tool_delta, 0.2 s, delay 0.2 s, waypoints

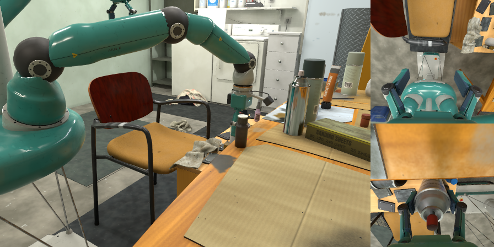R 192 351 931, 0 100 0, -55 0 -84, 65. L -248 10 1186, 0 100 0, 84 0 -55, 96. Camera 1087, 0 33 94, 100 -1 0

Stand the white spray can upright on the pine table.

R499500445500499499491 L499500499500500500500
